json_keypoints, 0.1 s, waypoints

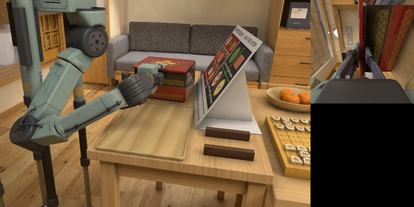R 474 32 881, 8 100 -2, 0 -2 -100, 13. Base. Camera 660 -908 1133, -19 91 -37, 98 21 2
{"arm": {"points": [464.7, -88.1, 883.6, 474.4, 31.8, 898.2, 474.4, 31.2, 864.7]}, "base": [0.0, 0.0, 0.000]}

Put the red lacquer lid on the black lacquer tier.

{"arm": {"points": [464.9, -88.2, 883.6, 474.5, 31.6, 891.5, 474.6, 31.2, 871.5]}, "base": [-0.1, 0.3, 0.000]}
